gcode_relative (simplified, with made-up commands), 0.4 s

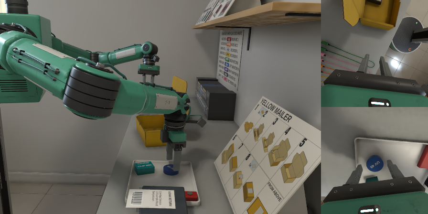R 560 -338 42, 0 0 -100, -2 -100 0, 72. L 608 256 185, -9 -26 -96, -100 1 9, 30. Base. Camera 278 -1143 457, 27 93 -25, 96 -27 3

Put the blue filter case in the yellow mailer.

T1 G91 G1 X-0.7 Y-0.2 Z-17.0 A-0.1 B0.3 C0.0 S59.2
